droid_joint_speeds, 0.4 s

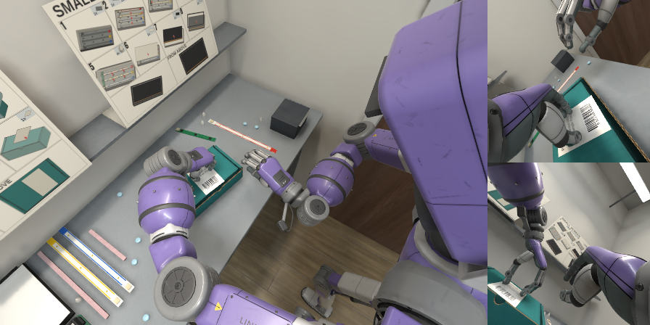R joints 69 34 -92 126 -54 -98 84, 482 -65 1003, 87 -14 -47, 48 1 88, 18, tips 15 30 124, 21 63 125, 4 63 126, -13 64 121. L joints 99 20 -80 58 107 -60 -70, 608 9 930, 18 -5 -98, 7 100 -3, 38, tips 19 -21 124, 21 -74 125, 4 -74 126, -12 -75 121. Torso joints 451. Base. Camera 246 264 1620, 34 -44 -83, -79 -62 0

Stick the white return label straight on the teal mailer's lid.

[0.00, 0.00, 0.00, 0.00, 0.00, 0.00, 0.00, 0.81, 0.000, 0.000, 0.000, 0.000, 0.000, 0.000, 0.000, 0.000, 0.000, 0.000, 0.000, 0.000, 0.09, -0.49, 0.15, -1.01, 0.10, -0.26, -0.51, 0.59, -0.006, 0.001, -0.001, 0.000, 0.000, 0.000, 0.000, 0.000, 0.000, 0.000, 0.000, 0.000, 0.000, 0.000, 0.000, 0.000]
